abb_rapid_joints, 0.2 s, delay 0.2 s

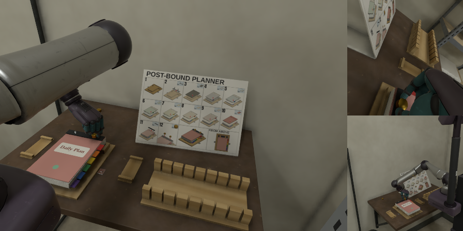R joints 14 86 59 77 91 -97 -15, 549 62 81, 1 0 -100, -25 -97 0, 8, tips 15 30 124, 16 60 125, 7 45 62, -10 43 56, -22 42 51. Torso joints 880. Base. Camera -56 -287 592, 84 9 -53, 15 -99 7
MoveAbsJ [14.4,86.1,59.3,77.2,91.0,-96.5,-14.7], vmax, fine, tool0;
g_MoveTo 7.6;
Set_thumb [15.0,30.1,124.2];
Set_index [16.4,60.3,125.4];
Set_middle [6.9,45.1,62.5];
Set_ring [-10.5,42.7,56.1];
Set_little [-22.1,42.1,51.0];
Set_torso [879.6];
Set_base [0.0,0.0,0.0];

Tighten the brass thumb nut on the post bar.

MoveAbsJ [15.2,91.9,64.2,56.5,116.2,-102.3,20.5], vmax, fine, tool0;
g_MoveTo 0.0;
Set_thumb [17.6,42.5,121.2];
Set_index [17.4,47.7,121.5];
Set_middle [6.9,45.1,62.4];
Set_ring [-10.7,43.0,56.0];
Set_little [-21.4,41.2,51.3];
Set_base [0.0,-0.1,0.0];
